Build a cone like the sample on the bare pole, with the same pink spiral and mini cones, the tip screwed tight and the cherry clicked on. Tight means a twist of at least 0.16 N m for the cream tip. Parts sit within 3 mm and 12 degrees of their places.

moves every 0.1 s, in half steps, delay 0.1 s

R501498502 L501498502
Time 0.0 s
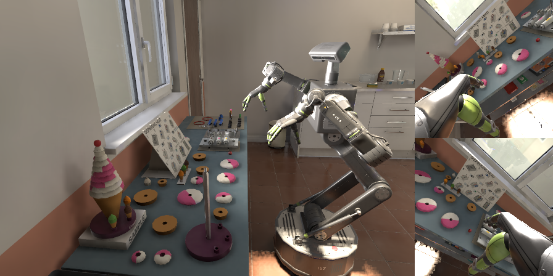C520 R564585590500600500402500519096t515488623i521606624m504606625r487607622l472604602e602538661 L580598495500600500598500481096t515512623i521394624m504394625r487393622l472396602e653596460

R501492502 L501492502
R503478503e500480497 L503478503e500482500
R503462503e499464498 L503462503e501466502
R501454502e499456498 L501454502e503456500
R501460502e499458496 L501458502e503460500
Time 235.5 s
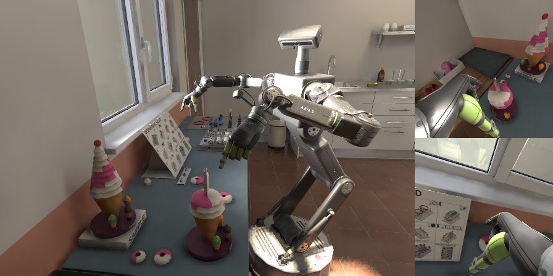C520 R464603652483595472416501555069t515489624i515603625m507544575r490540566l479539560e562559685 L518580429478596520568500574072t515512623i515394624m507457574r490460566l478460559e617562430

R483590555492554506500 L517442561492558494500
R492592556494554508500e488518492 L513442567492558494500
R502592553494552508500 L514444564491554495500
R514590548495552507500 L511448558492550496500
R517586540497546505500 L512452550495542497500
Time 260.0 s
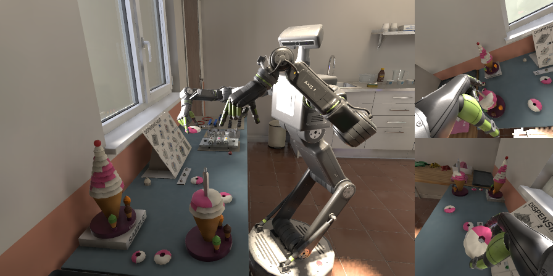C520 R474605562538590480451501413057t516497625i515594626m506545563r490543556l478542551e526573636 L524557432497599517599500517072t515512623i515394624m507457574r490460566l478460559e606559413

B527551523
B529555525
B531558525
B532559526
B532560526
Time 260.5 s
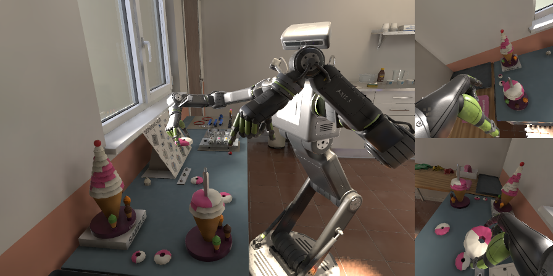C520 R466605515540590483460501408057t515497625i515594626m506545563r490543556l478542551e511573594 L528557390495599517596500526072t515512623i515394624m507457574r490460566l478460559e612559379

R503498500 B532560526
B530557525
B528554524
B527550522
B524544520
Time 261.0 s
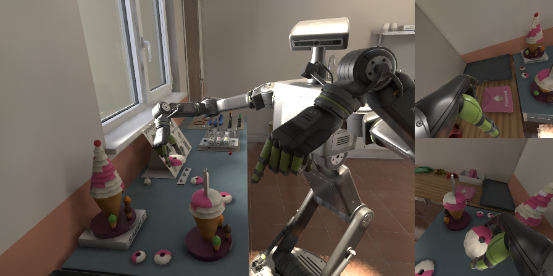C520 R463605470541590487468501405057t515497625i515594626m506545563r490543556l478542551e502573558 L536558351494598516594500534072t515512623i515394624m507457574r490460566l478460559e619559351

B520538517
B517531514
B513523510
Rt502516501 B508514506
B504506503
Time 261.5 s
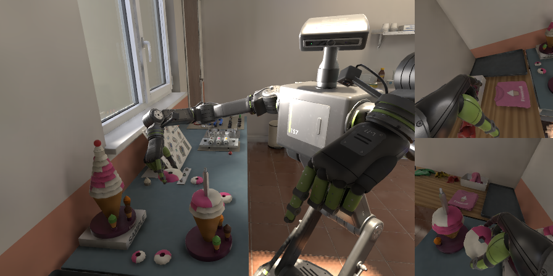C520 R463605442542590490473501404057t515497625i515594626m506545563r490543556l478542551e496573527 L542558327493598516592500540072t515512623i515394624m507457574r490460566l478460559e626559328

hold
hold
hold
hold
R502498499
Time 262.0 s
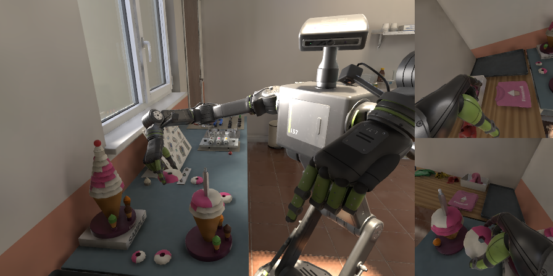C520 R463605442542590489473501404057t516497625i515594626m506545563r490543556l478542551e496573526 L542557327493599516592500540072t515512623i515394624m507457574r490460566l478460559e626559328

R503496497 L501498502
R506494492
R512488483500498500500
R517480473500496500500
R521474465500490500500t500516501
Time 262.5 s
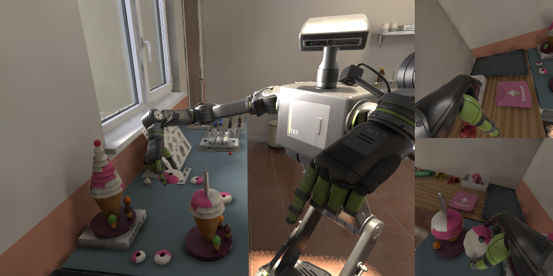C520 R464604439542590490474501403057t516497625i515594626m506545563r490543556l478542551e495573525 L542557327493598516592500540072t515512623i515394624m507457574r490460566l478460559e626559328

R520470461500484500500
R520462458500478500500
R522448451500472500500 L501498502
R530442445500468500500
R539444440498466501500
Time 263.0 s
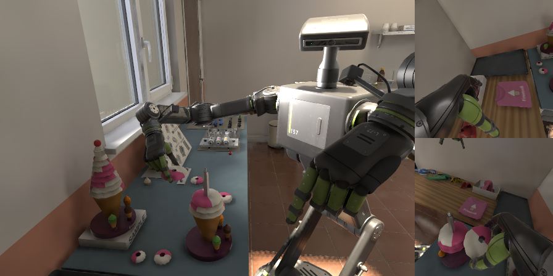C520 R470593426543590498494501400057t516497625i515594626m506545563r490543556l478542551e492569512 L542557327493598516592500540072t515512623i515394624m507457574r490460566l478460559e626559328

R544450440498468501500
R547458446500470500500
R543468455501474502500e505470434
R536476462500480500500e506474444
R525482474500486500500
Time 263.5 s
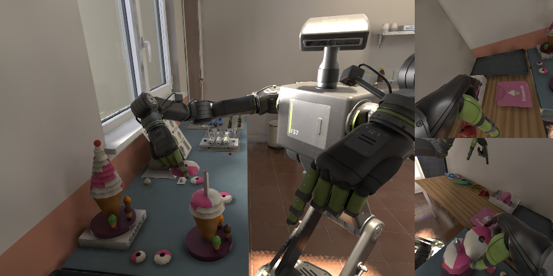C520 R481582411542590511522502402057t516497625i515594626m506545563r490543556l478542551e491561491 L542557327493598516592500540072t515512623i515394624m507457574r490460566l478460559e626559328

R517490486
R511492494
hold
R503496500
hold
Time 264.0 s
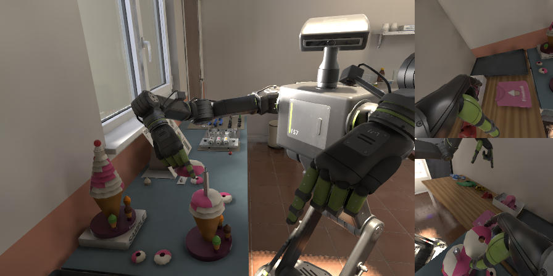C520 R484580408541590513526502404057t516497625i515594626m506545563r490543556l478542551e492559485 L542557327493598516592500540072t515512623i515394624m507457574r490460566l478460559e626559328

hold
hold
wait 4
R502498506t499516501
hold
hold
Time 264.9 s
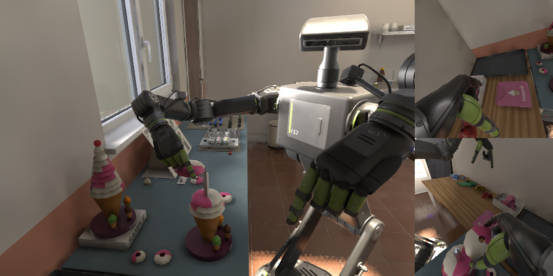C520 R484580408541590513526502404057t516497625i515594626m506545563r490543556l478542551e492559485 L542557327493598516592500540072t515512623i515394624m507457574r490460566l478460559e626559328

hold
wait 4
R506498508
R511498514
R519500523499498498500
R527502532t502516502
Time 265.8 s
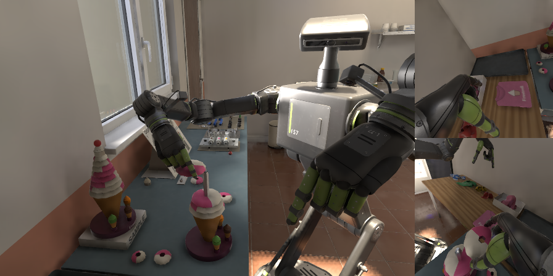C520 R486580409541590513526501404057t515498624i515594626m506545563r490543556l478542551e492560489 L542557327493598516592500540072t515512623i515394624m507457574r490460566l478460559e626559328

R534502539
R536502541
R529504533500500497500
R522506523
R511512514
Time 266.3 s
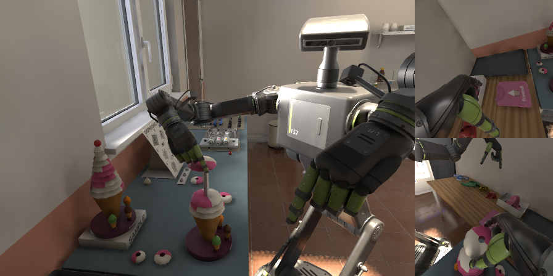C520 R493582418542590513527501404057t516497625i515594626m506545563r490543556l478542551e491565499 L542557327493598516592500540072t515512623i515394624m507457574r490460566l478460559e626559328

R504516507
R503518503
R503520503e500504500
R500518503t500516501
R500518503
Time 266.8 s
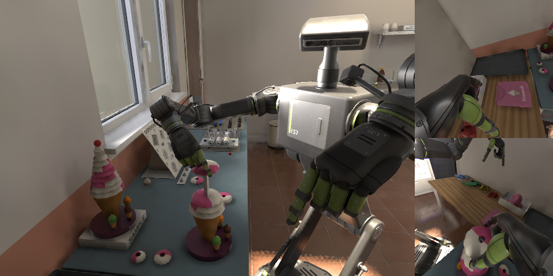C520 R495587419542590513527501404057t516497625i515594626m506545563r490543556l478542551e491568501 L542557327493598516592500540072t515512623i515394624m507457574r490460566l478460559e626558328

R500524503
R501530504
R500542503
R500552503
R501556502
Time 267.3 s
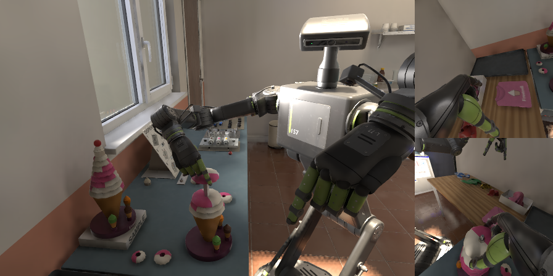C520 R495595419542590513527501404057t516497625i515594626m506545563r490543556l478542551e492572502 L542557327493598516592500540072t515512623i515394624m507457574r490460566l478460559e626559328

R500552503
R500540503
R501528502
R501518502
R498510501
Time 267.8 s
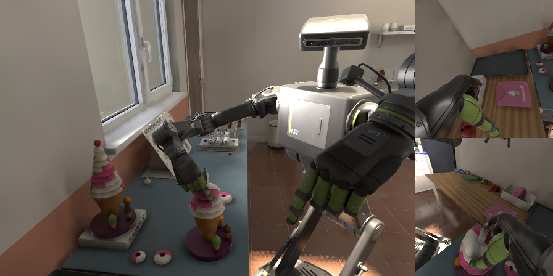C520 R495608419542590513527501404057t516497625i515594626m506545563r490543556l478542551e494578503 L542557327493598516592500540072t515512623i515394624m507457574r490460566l478460559e626559328

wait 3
R501500502t499509501i500492501
Rt500501500i500499500
R500500503t500498500i500502500
Rt500497500i500504500
Rt499494499i500507499m500499502r500499502l500499501
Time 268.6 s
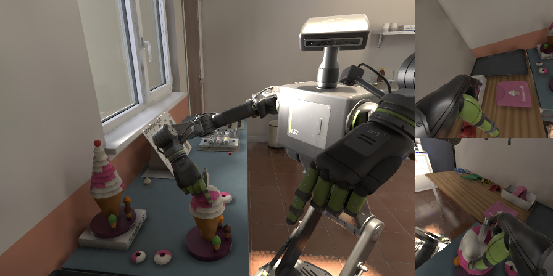C520 R495610419542590513527501404062t517494624i515596626m506545563r490543556l478542551e494579503 L542557327493598516592500540072t515512623i515394624m507457574r490460566l478460559e626559328

Rt499495499i500507499m500499506r500498504l500499504
Rt499498499m500498507r500497505l501498506
R500492503t499500500m500499507r500499506
R494482502m500500505l500500502
R481468505t499500500r500501503l500500502e492476494
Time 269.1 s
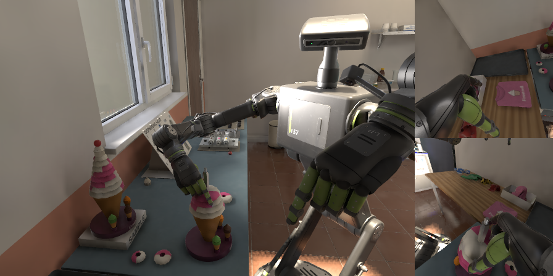C520 R494608419542590513527501404068t516490624i515603625m506543572r490541563l479540557e494578503 L542557327493598516592500540072t515512623i515394624m507457574r490460566l478460559e626559328

R468458511m500501502r500500502
R455456524r500500502l501499502
R445458537m500500501
R440468549r500499501l500500501
R442480558l500500501
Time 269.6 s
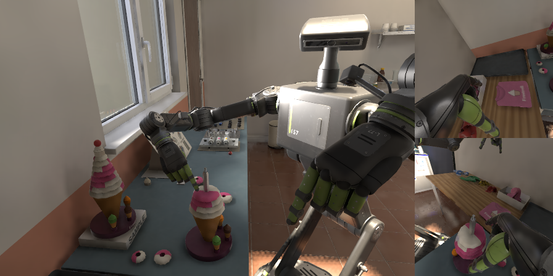C520 R481598426543590513527501404068t515490624i515603625m506544574r490541566l479539559e492571503 L542557327493598516592500540072t515512623i515394624m507457574r490460566l478460559e626559328

R453494562
R464508560
R480522561
R494534559e507514543
R507542556498496501500e508518545
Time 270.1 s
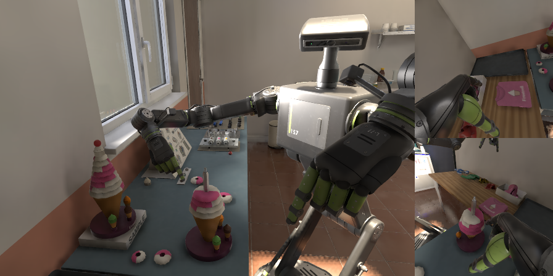C520 R472601441543590513527501404068t515490624i515603625m506544574r490540566l479539560e492571509 L542557327493598516592500540072t515512623i515394624m507457574r490460566l478460559e626559328

R516546551498492501500e510520541
R522544546501484502500
R529542541501478502500
R538546544500472500500
R546552550500468500500
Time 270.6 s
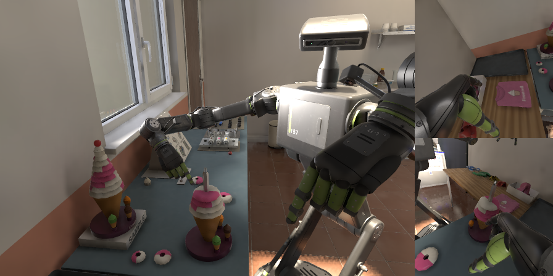C520 R478613454540590518540501409068t515490624i515603625m506544574r490540566l479539560e495576520 L542557327493598516592500540072t515512623i515394624m507457574r490460566l478460559e626559328

R553554552500464500500
R557554554500464500500
R559554553500464500500
R559552550498464501500e517510533
R558550548498466501500
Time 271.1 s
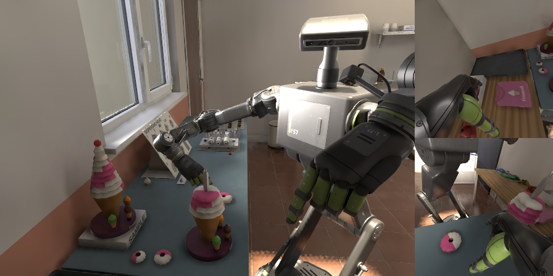C520 R493628468531590530569501428068t515490624i515603625m506544574r490540566l479539560e500582529 L542557327493598516592500540072t515512623i515394624m507457574r490460566l478460559e626559328

R554548544500470500500
R548542536500474500500
R538536528500480500500
R525526518500490500500
R513516510
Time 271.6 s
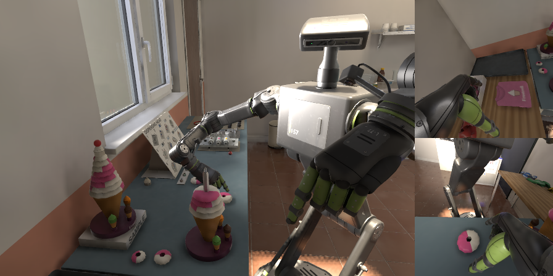C520 R505641479522590536585501447068t515490624i515603625m506544574r490540566l479539560e504586536 L542557327493598516592500540072t515512623i515394624m507457574r490460566l478460559e626559328

R507508505
R503502503500500500500
hold
R501498502
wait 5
R502498499
hold
hold
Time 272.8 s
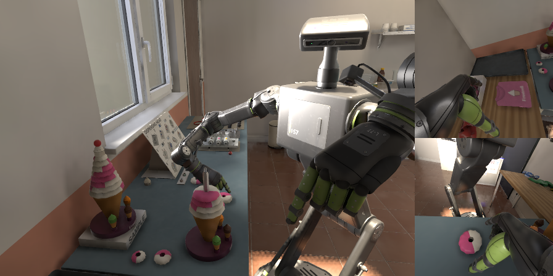C520 R506642479522590537585500447068t515490624i515603625m506544574r490540566l479539560e505586536 L542557327493598516592500540072t515512623i515394624m507457574r490460566l478460559e626559328

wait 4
R505502506t500503501i500498501
R510508510t500506502i500497501
R517516514t500511502i500492502m500500498r500500498l500501498
R521524519t500503501i500497501m500500499r500501500l501500500
R523530522t500505501i500494502m500500499r500500499l500500499
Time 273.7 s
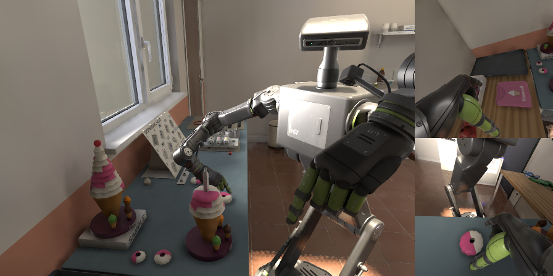C520 R508644481522590537585500447060t515496625i515599626m506544574r490540565l479539559e506587538 L542557327493598516592500540072t515512623i515394624m507457574r490460566l478460559e626559328

R524536519501500502500t500495499i500503499m500500501r500500501l500500501
R517536514t500501500i500498500
R509534508t500506501i500493501m500500497r500501498l500501498
R504528502t500511501i500489502r500500497l501500497
R501522502t500495499i500505499m500500501r500500501l500500501
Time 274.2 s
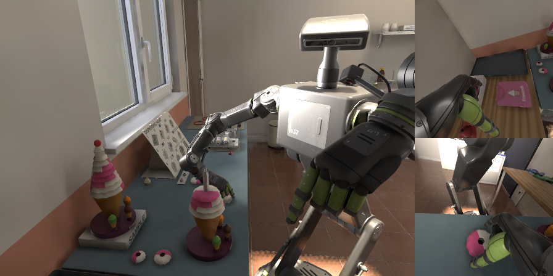C520 R513654485522590537585501447052t515501626i516592627m506544572r490541564l478540558e509590540 L542557327493598516592500540072t515512623i515394624m507457574r490460566l478460559e626559328

R501514502t500491498r500500502l500500502
R501512502t499490498i499510498r500500502l500500502
Rt500496499i500503499r500500501
hold
R501498502i500499500
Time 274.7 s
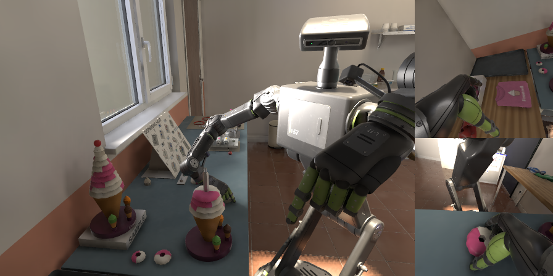C520 R513658485522590537585501447063t515494625i515600625m506544574r490540566l479539559e509591539 L542557327493598516592500540072t515512623i515394624m507457574r490460566l478460559e626559328

hold
hold
R501500502t500501500
R501504502
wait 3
Rt499505500i499495500
R501500502
Rt499506500i499494500
Rt499506500i500494500
Rt499506500i500494500
R501500504t499506500i500493500
